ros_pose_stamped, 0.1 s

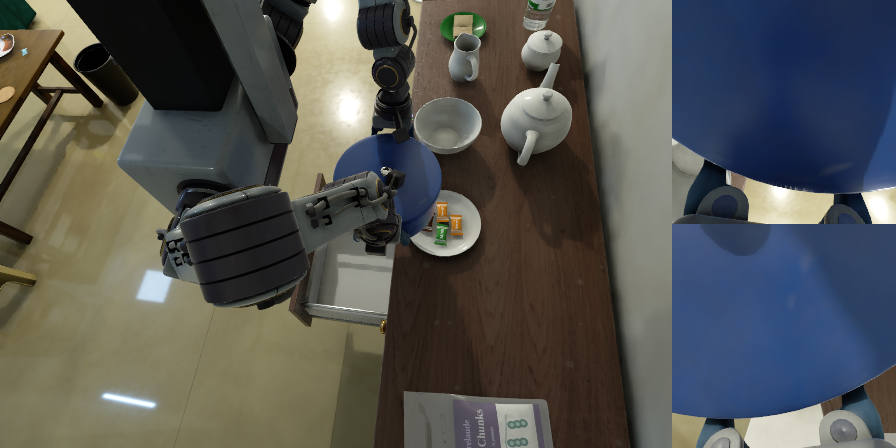R 269 -101 936, 0 22 -98, 100 0 0, 72. L 270 101 936, 0 -23 -97, -100 0 0, 72. Base. Camera 328 -390 1605, -20 41 -89, 98 16 -14
right_pose: {position: {x: 0.2695, y: -0.1014, z: 0.9359}, orientation: {x: -0.702, y: -0.703, z: -0.078, w: 0.079}}
right_gripper: {position: 0.0720}
left_pose: {position: {x: 0.2701, y: 0.1009, z: 0.9358}, orientation: {x: 0.702, y: -0.703, z: 0.079, w: 0.082}}
left_gripper: {position: 0.0720}
base: {forward: 0.0000, left: 0.0000, turn_left: 0.000}

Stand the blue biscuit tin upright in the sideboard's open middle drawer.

right_pose: {position: {x: 0.2702, y: -0.0940, z: 0.9376}, orientation: {x: -0.702, y: -0.702, z: -0.086, w: 0.085}}
left_pose: {position: {x: 0.2703, y: 0.0940, z: 0.9373}, orientation: {x: 0.702, y: -0.702, z: 0.087, w: 0.088}}
base: {forward: -0.0022, left: 0.0001, turn_left: 0.000}
